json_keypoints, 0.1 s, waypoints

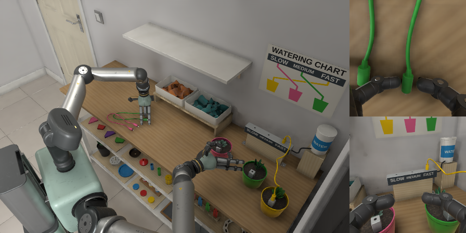R 658 -222 210, 100 4 -3, 4 -100 0, 37, tips 0 -28 129, 23 103 129, 0 27 130, -23 103 129. L 572 390 4, 0 0 -100, 52 85 0, 21, tips 0 21 129, 23 -98 133, 0 -17 130, -23 -100 132. Base. Camera 86 -764 1107, 38 63 -68, 85 -53 -3
{"right": {"points": [538.0, -226.9, 213.7, 656.6, -193.5, 209.7, 659.0, -250.0, 209.6], "thumb": [0.0, -27.5, 129.2], "index": [23.0, 102.9, 128.7], "middle": [0.0, 26.7, 130.2], "ring": [-23.0, 102.6, 129.2]}, "left": {"points": [572.3, 390.2, 123.9, 582.7, 407.2, 3.8, 561.6, 372.5, 4.0], "thumb": [0.0, 21.1, 128.9], "index": [23.0, -98.0, 133.2], "middle": [0.0, -17.2, 130.0], "ring": [-23.0, -100.0, 131.6]}, "base": [0.0, 0.0, 0.000]}

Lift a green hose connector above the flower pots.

{"right": {"points": [538.0, -226.6, 213.7, 656.6, -193.0, 209.8, 659.0, -249.9, 209.7], "thumb": [0.0, -28.1, 129.7], "index": [23.0, 102.8, 128.8], "middle": [0.0, 26.5, 130.1], "ring": [-23.0, 102.8, 129.0]}, "left": {"points": [572.4, 390.3, 123.9, 579.5, 402.0, 3.8, 564.9, 378.0, 3.9], "thumb": [0.0, 14.9, 129.0], "index": [23.0, -102.6, 128.9], "middle": [0.0, -9.9, 130.6], "ring": [-23.0, -102.8, 128.9]}, "base": [0.2, 0.3, 0.000]}
